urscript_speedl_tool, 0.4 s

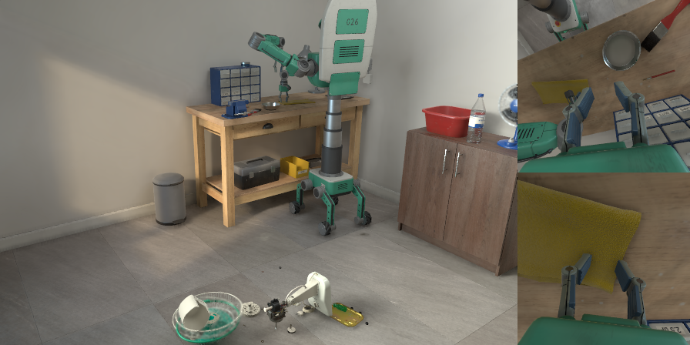R 208 690 3768, 0 100 0, -95 0 -32, 41. L 154 417 3569, 0 100 0, -89 0 -45, 36. Base. Camera 1594, 0 33 94, 100 0 0

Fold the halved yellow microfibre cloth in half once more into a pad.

speedl(in_tool([0.001, -0.001, 0.018, 0.00, 0.00, 0.00]), a=5) # right
rq_move(165) # right
speedl(in_tool([0.000, 0.000, 0.000, 0.00, 0.00, 0.00]), a=5) # left
rq_move(176) # left
set_base([0.000, 0.000, 0.000])
